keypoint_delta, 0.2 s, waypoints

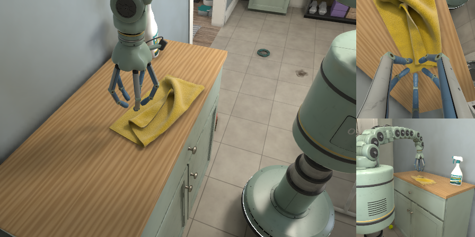R -141 484 517, -13 99 0, -31 -4 -95, 36, tips 0 -24 191, 23 -7 191, 14 20 192, -14 19 191, -22 -7 191. Camera 1484, -2 74 68, 100 3 0

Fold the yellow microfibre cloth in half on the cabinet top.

R490502474496501504494499495t500500500i501500500m500500499r500500500l500500500
